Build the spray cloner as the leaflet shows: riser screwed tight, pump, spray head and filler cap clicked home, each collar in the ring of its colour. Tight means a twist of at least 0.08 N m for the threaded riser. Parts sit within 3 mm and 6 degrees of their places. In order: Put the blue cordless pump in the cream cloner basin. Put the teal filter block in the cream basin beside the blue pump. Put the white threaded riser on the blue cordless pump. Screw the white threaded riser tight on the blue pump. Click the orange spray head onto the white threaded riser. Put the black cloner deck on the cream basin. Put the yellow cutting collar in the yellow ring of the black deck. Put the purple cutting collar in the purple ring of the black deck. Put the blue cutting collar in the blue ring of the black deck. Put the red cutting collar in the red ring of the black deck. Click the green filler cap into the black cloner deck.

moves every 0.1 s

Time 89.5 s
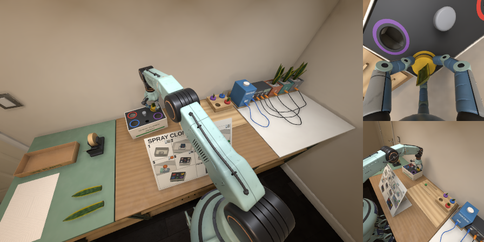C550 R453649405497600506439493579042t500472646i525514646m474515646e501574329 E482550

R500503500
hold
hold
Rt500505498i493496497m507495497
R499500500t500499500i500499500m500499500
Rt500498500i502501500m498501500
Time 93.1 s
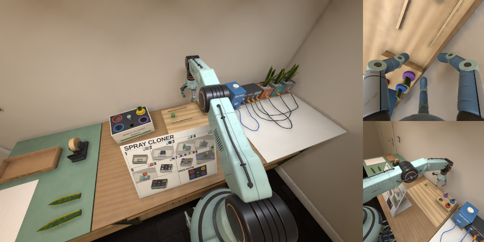C550 R516645428500600502467498594066t500459647i535520646m465521646e530578341 E482550

B502464500
B502465500
B501467500
B501469500
B501473500
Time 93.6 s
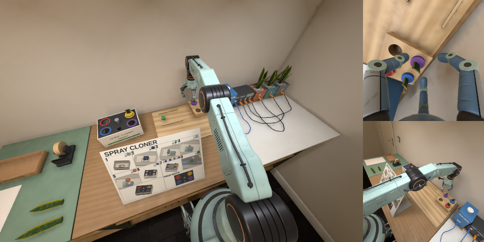C550 R516645428500600502467498594066t500459647i535520646m465521646e530578342 E482550

B501477499
B501482499
B501487500
B500492501
hold
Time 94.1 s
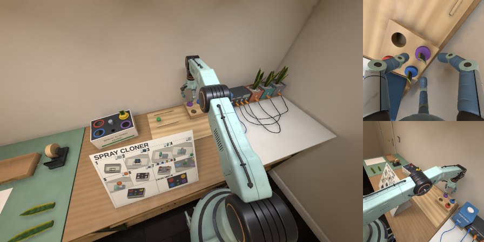C550 R516645428500600502467498594066t500459647i535520646m465521646e532578342 E482550

hold
hold
hold
hold
hold
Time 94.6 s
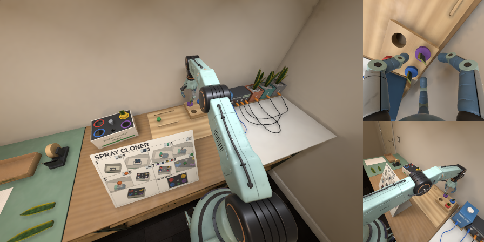C550 R516645428500600502467498594066t500459647i535520646m465521646e532578342 E482550

hold
R500501500t500502500i499500501
R501508501t500503499i497499500m503498500
R502517502t500509498i490494498m510494498
R502528503t500503499i496498499m503498499
R501534503t500508499i490494498m509495498
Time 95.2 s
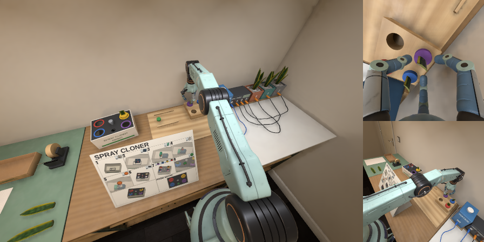C550 R517654429500600502467498594052t500465645i529517645m470517645e532582343 E482550

R501530502501500500500t500497501i504502501m496502501
R500523501
R500512500
Rm498501501
hold
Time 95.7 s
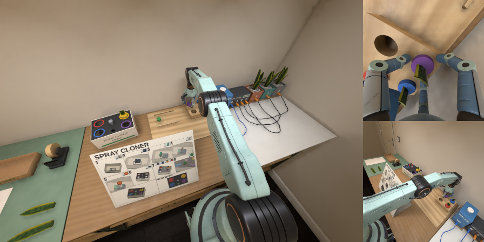C550 R517662430500600503467497594059t500463646i533519646m467519647e532586344 E482550

hold
R501499500t500504500i496498500m504498500
R502499500
Rt500504500i496498500m504497500
Rt500504500i496498500m504497500
Rt500504500i496498500m504498500
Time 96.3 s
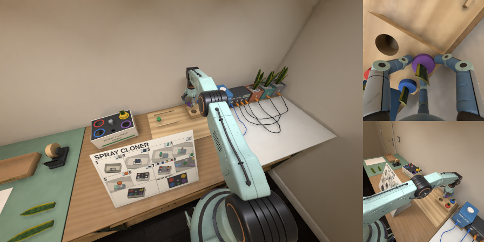C550 R517662430500600503467497594049t500468646i528516646m472516647e533585344 E482550

Rt500504500i496498500m504498500
Rt500504499i495497498m506497498
R500498500t500510497i488493495m513493495
R500488499t500515494i481489491m520489491
R499474499i482490493m518490492
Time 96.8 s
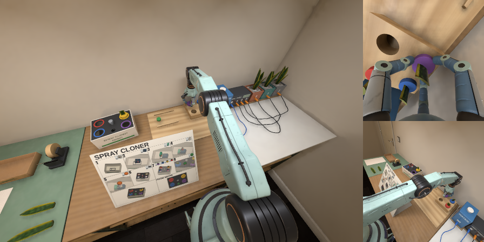C550 R517660429500600503467497594042t500471646i525515646m475514646e533584343 E482550

R496456497500503500500t500513495i483490493
R489446493500506500500
R474449485499510501500
R459462476499514501500
R449476471499516500500
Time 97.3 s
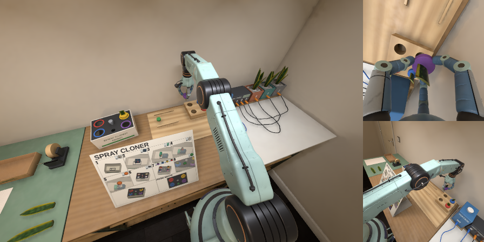C550 R506636423499600503481497598041t500471646i525514646m475514646e528567338 E482550

R443488468499518501500i484491494m516490493
R441496467499520501500
R442498467500520501500
R440499465500521502500
R440499466500522502500t500512496
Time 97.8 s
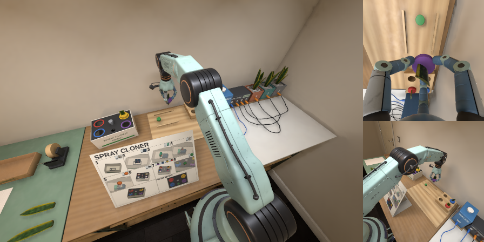C550 R475632406499600503518497598042t500471646i525514646m475514646e513555327 E482550

R440499466500522502500
R441500466500522502500i484492493
R441500466500521502500i484492494
R441501467500520502500
R440501467500519501500t500511496i485492494m515491494
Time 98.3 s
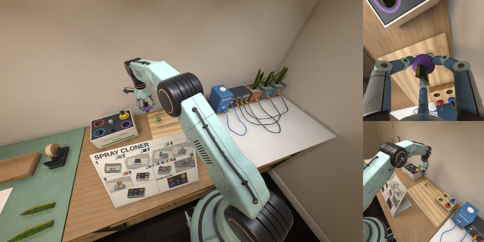C550 R442632387498600504555498583042t500471646i525515646m475514646e498555318 E482550

R441500467500517501500
R443501468500515501500
R447504470500512501500
R462511478500508501500
R480516487500504501500
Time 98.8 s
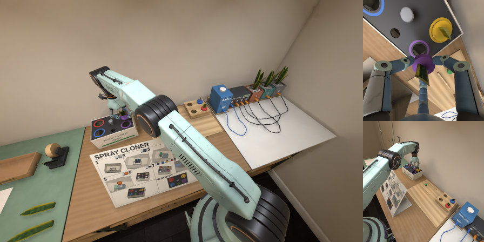C550 R414634371498600505574498567042t500471646i525515646m475514646e482570311 E482550

R493511496
hold
hold
R500500500
R500501500
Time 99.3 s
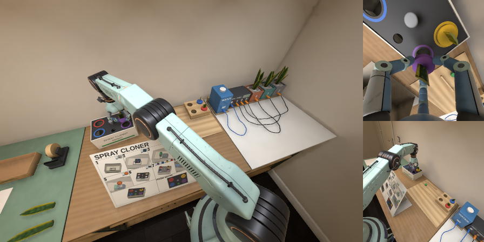C550 R412637370497600505575499566042t500471646i525515646m475514646e481571311 E482550

R501508500
R501515500
R500518501500500499500
R500518502
R500517501
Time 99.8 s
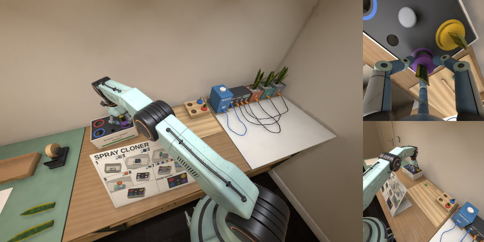C550 R412646370498600505575498566042t500471646i525515646m475514646e480574311 E482550

R500512500
R500508500
R500506500499500499500
R500506501m516492494
R500505501
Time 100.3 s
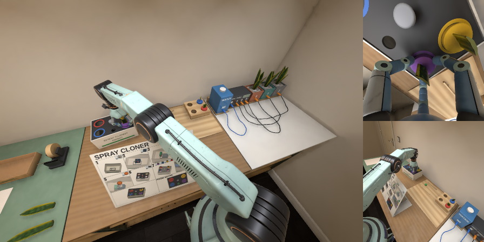C550 R412649371499600504575498566042t500471646i525515646m475514646e480578312 E482550

hold
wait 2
Rt500506498i492496497m508496497
R501501500t500501500i499500500m501500500
Rt500498500i502501500m498501500
R501498500t500496500i503502500m496502500
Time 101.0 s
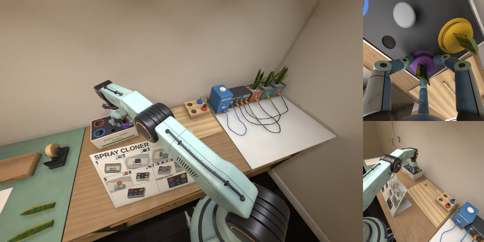C550 R413649370499600504575498566046t500469646i527515646m473515646e480577312 E482550

R500488500t500490500i508505500m491505500
R501474501t500490500i508505500m491505500
R509461504500497500500t500494500
R521456510500494500500
R538469519500490499500
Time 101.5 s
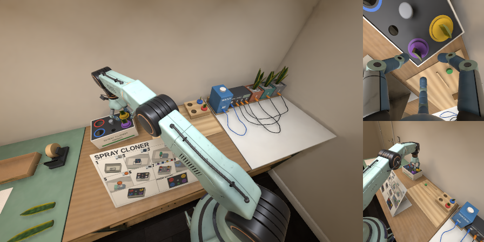C550 R419633374499600504570498571066t500459646i536520646m464520646e483569312 E482550

R552485527500486499500
R557497531499483499500
R560499533500480498500
R561500533500478498500
R561500533500476498500
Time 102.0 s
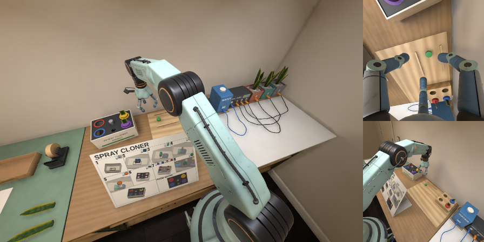C550 R451631391500600504540497591066t500459646i536521646m464520646e500554318 E482550

R560500532500475498500
R560499531501475497500
R560501530501474497500
R559504530501474498500
R560506532501474498500
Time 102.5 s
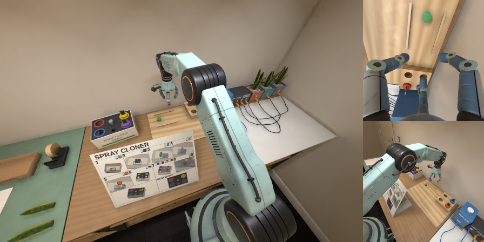C550 R484632408501600505493495600066t500459646i536521646m464520646e516551326 E482550

R560508533501474498500
R558512531501475498500
R557515530502475498500
R557517530502477499500
R558517530502479499500
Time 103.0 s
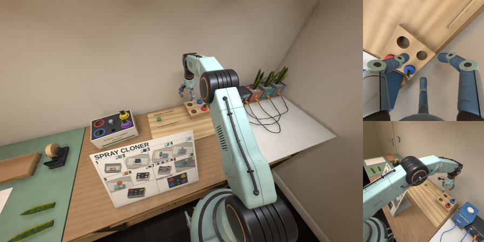C550 R516639424500600508450493586066t500459646i536521646m464520646e531559335 E482550

R556518530502481499500
R550517528502484499500
R540513522501489499500
R529508515501493499500
R515504508
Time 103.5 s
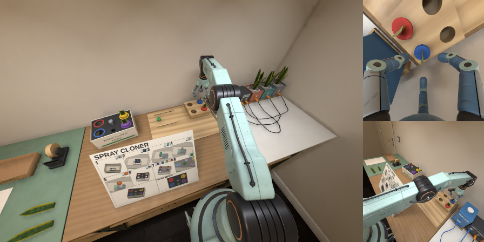C550 R538646436499600509432493573066t500459646i536521646m464520646e543578343 E482550

hold
hold
hold
hold
R499507501t500503500i497498500m503499500
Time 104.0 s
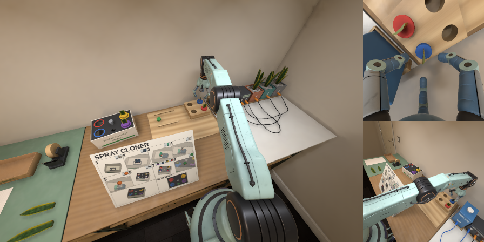C550 R538646436500600510432493573066t500459646i536520646m464520646e543580344 E482550

R499516501t500504500i495497500m505498500
R499526501t500502500i498499500m503499500
R500532500t500505499i493496499m507496499
R500529500t500500501i501500500m500500501
R500519500t500499501
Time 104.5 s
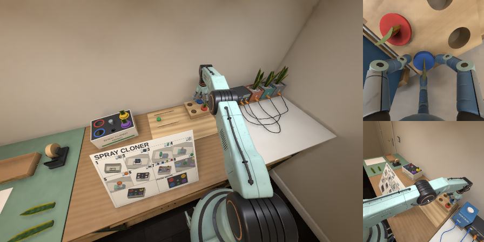C550 R538660436500600510432493573056t500463647i531517646m469518646e543585345 E482550

R500510500i503502501
Rt500499500
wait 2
R499501500t500505500i495497500m505497500
R498501500
Rt500506500i495497500m505497500
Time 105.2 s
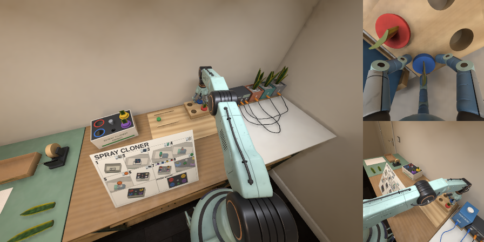C550 R537662436500600510432493573052t500466647i530517647m471517647e543586345 E482550

Rt500506500i495497500m505497500
Rt500502499i497498499m503498499
Rt500508498i491495497m510494497
Rt500512496i485492494m515491493
R500499500t500514495i483490493m518490492
